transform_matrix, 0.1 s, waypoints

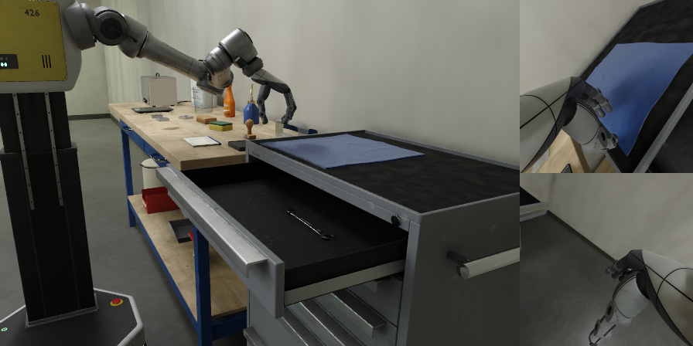R 479 -201 361, 0 0 -100, 100 0 0, 104, tips 9 -10 133, 25 112 135, 7 113 135, -11 113 131. L 425 636 186, -1 0 -100, -38 -93 0, 40, tips 14 -23 134, 25 -79 135, 6 -78 135, -11 -79 131. Camera 1473 69 361, -86 43 -27, 44 90 0
right matrix: -0.001 1.000 -0.002 0.479 1.000 0.001 -0.001 -0.201 -0.001 -0.002 -1.000 0.361; gripper: 0.104; thumb: 0.009 -0.010 0.133; index: 0.025 0.112 0.135; middle: 0.007 0.113 0.135; ring: -0.011 0.113 0.131
left matrix: 0.926 -0.378 -0.010 0.425 -0.378 -0.926 -0.001 0.636 -0.008 0.005 -1.000 0.186; gripper: 0.040; thumb: 0.014 -0.023 0.134; index: 0.025 -0.079 0.135; middle: 0.006 -0.078 0.135; ring: -0.011 -0.079 0.131

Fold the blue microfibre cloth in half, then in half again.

right matrix: -0.001 1.000 -0.001 0.480 1.000 0.001 -0.001 -0.201 -0.001 -0.001 -1.000 0.361
left matrix: 0.923 -0.386 -0.001 0.425 -0.386 -0.923 0.003 0.637 -0.002 -0.002 -1.000 0.171; gripper: 0.041; thumb: 0.014 -0.022 0.135; index: 0.024 -0.079 0.136
